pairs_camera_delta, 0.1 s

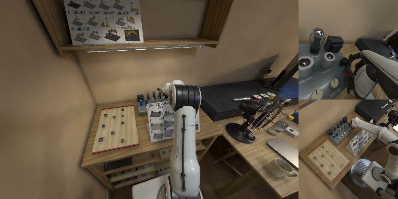R 231 57 1027, 0 79 61, 69 -44 57, 0, tips 10 51 154, 37 82 157, 9 63 99, -14 58 88, -30 58 80. Base. Camera 1545, 0 -79 -61

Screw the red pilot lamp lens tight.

position x=-2 y=+0 z=+1 rotation rx=+0.1 ry=-0.1 rz=-0.2 thumb thumb_x=+12 thumb_y=+0 thumb_z=-2 index index_x=-8 index_y=-2 index_z=-3 middle middle_x=+0 middle_y=+0 middle_z=+0 ring ring_x=+0 ring_y=+0 ring_z=+0 little little_x=+0 little_y=+0 little_z=+0 | base forward=+0 left=+0 turn_left=+0.0
